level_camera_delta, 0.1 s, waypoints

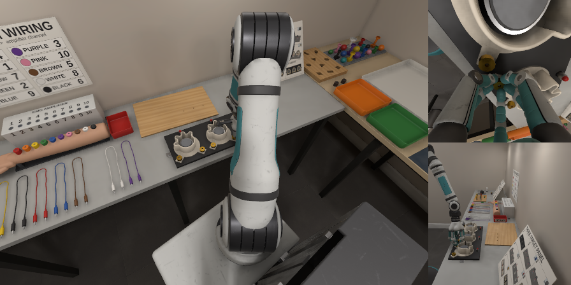R 143 777 635, 22 96 19, 73 -28 63, 16, tips 0 -18 146, 16 -6 147, 11 11 145, -6 14 145, -16 -11 146. Base. Head -37 54. Camera 816, 0 80 59, 100 0 0

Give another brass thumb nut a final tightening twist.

R501502500499499501509t500497499i503500499m502505500r496505500l497500499 B500500500 E501499
